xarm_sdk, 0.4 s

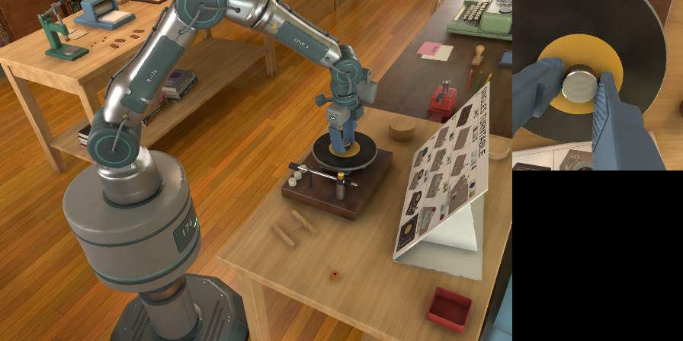R 589 245 107, 5 11 -99, 49 86 12, 32. Base. Camera 663 -804 876, -25 73 -63, 97 24 -10
arm.set_servo_cartesian([589.3, 244.6, 107.1, 173.1, -0.3, 150.6])
arm.set_gripper_position(307)
base.move(0.0, 0.0, 0.0)

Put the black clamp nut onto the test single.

arm.set_servo_cartesian([597.2, 231.9, 105.5, 173.1, 0.0, 95.0])
arm.set_gripper_position(216)
